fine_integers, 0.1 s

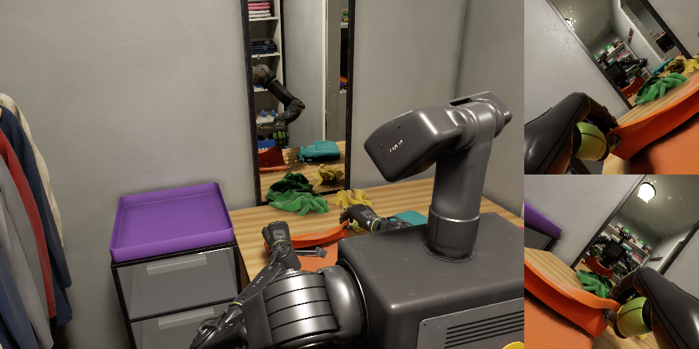R 669 -129 888, 67 17 -73, 70 18 69, 2, tips 16 41 122, 21 59 125, 4 57 124, -13 54 121, -28 56 109. L 644 101 890, 68 -7 -73, -72 8 -69, 1, tips 15 -41 124, 21 -57 126, 4 -56 125, -13 -50 122, -27 -52 109. Base. Camera -396 346 1580, 90 -17 -40, -22 -97 -6
66893,-12922,88842,15745,20182,8037,162,1597,4145,12204,2121,5902,12485,379,5714,12411,-1250,5365,12133,-2761,5598,10926,64376,10100,89034,-16928,18822,-7479,61,1494,-4064,12372,2148,-5678,12556,374,-5571,12525,-1280,-5005,12192,-2696,-5161,10927,0,0,0

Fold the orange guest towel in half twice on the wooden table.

65233,-13003,88000,15672,20100,8091,0,1684,5139,11822,2015,5153,12266,393,5492,12313,-1252,5408,12136,-2762,5593,10928,62718,10023,88248,-16850,18741,-7574,0,1703,-5544,11783,2053,-4642,12158,404,-5144,12328,-1281,-5001,12193,-2703,-5154,10927,0,2,0
